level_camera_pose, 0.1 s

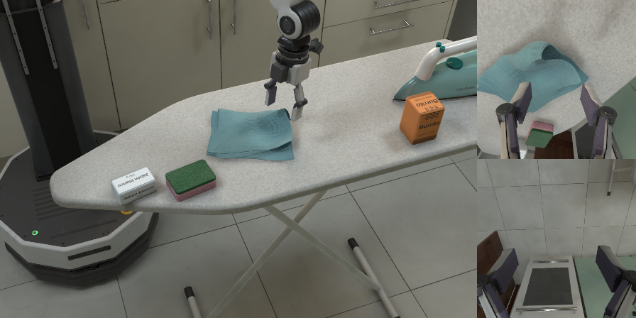R -589 793 733, 0 100 0, 94 0 33, 96. L 97 945 1052, -10 99 -10, 73 0 -69, 64. Camera 1917, 0 73 69, 100 0 0
R353698433500600500594500533096 L524736513490599490573500431064

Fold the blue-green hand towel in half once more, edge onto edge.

L523736515492599491579501439057
